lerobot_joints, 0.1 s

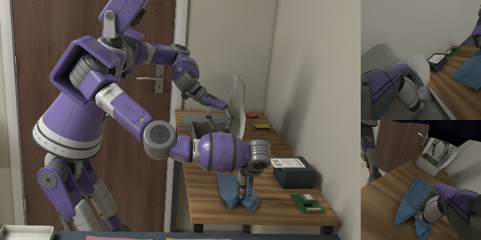R joints 76 25 -41 48 85 -91 -91, 555 -170 39, -1 4 -100, -18 98 5, 0, tips 15 38 125, 22 51 126, 5 49 126, -13 47 122. L joints 93 61 -93 139 19 -78 87, 450 160 143, 25 0 -97, -97 1 -25, 34, tips 15 -22 124, 21 -71 125, 4 -71 125, -13 -72 122. Torso joints 475. Base. Camera 539 -1510 748, -14 93 -33, 98 17 6
{"right_j1.pos": 76.1, "right_j2.pos": 24.6, "right_j3.pos": -40.9, "right_j4.pos": 48.0, "right_j5.pos": 85.5, "right_j6.pos": -90.9, "right_j7.pos": -90.6, "right_grip.pos": 0, "right_thumb_x.pos": 15.3, "right_thumb_y.pos": 37.7, "right_thumb_z.pos": 125.1, "right_index_x.pos": 22.3, "right_index_y.pos": 50.7, "right_index_z.pos": 125.8, "right_middle_x.pos": 4.8, "right_middle_y.pos": 48.6, "right_middle_z.pos": 125.7, "right_ring_x.pos": -12.6, "right_ring_y.pos": 47.2, "right_ring_z.pos": 121.6, "left_j1.pos": 93.4, "left_j2.pos": 61.0, "left_j3.pos": -92.7, "left_j4.pos": 138.7, "left_j5.pos": 19.4, "left_j6.pos": -77.6, "left_j7.pos": 86.8, "left_grip.pos": 35, "left_thumb_x.pos": 15.3, "left_thumb_y.pos": -22.4, "left_thumb_z.pos": 124.0, "left_index_x.pos": 20.9, "left_index_y.pos": -70.8, "left_index_z.pos": 125.2, "left_middle_x.pos": 4.2, "left_middle_y.pos": -71.4, "left_middle_z.pos": 125.1, "left_ring_x.pos": -12.7, "left_ring_y.pos": -71.9, "left_ring_z.pos": 122.0, "t1.pos": 474.9, "forward.pos": 0.0, "left.pos": 0.0, "turn_left.pos": 0.0}

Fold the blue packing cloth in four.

{"right_j1.pos": 76.2, "right_j2.pos": 24.4, "right_j3.pos": -41.0, "right_j4.pos": 47.4, "right_j5.pos": 85.2, "right_j6.pos": -90.7, "right_j7.pos": -90.9, "right_grip.pos": 0, "right_thumb_x.pos": 16.7, "right_thumb_y.pos": 57.5, "right_thumb_z.pos": 118.1, "right_index_x.pos": 20.0, "right_index_y.pos": 38.4, "right_index_z.pos": 120.7, "right_middle_x.pos": 4.9, "right_middle_y.pos": 42.6, "right_middle_z.pos": 122.6, "right_ring_x.pos": -12.5, "right_ring_y.pos": 47.8, "right_ring_z.pos": 121.8, "left_j1.pos": 93.4, "left_j2.pos": 61.0, "left_j3.pos": -92.7, "left_j4.pos": 138.7, "left_j5.pos": 19.4, "left_j6.pos": -77.6, "left_j7.pos": 86.8, "left_grip.pos": 35, "left_thumb_x.pos": 15.2, "left_thumb_y.pos": -22.4, "left_thumb_z.pos": 123.9, "left_index_x.pos": 21.0, "left_index_y.pos": -70.0, "left_index_z.pos": 125.3, "left_middle_x.pos": 4.2, "left_middle_y.pos": -71.5, "left_middle_z.pos": 125.1, "left_ring_x.pos": -12.8, "left_ring_y.pos": -72.0, "left_ring_z.pos": 122.0, "t1.pos": 474.9, "forward.pos": -0.2, "left.pos": 0.1, "turn_left.pos": 0.0}
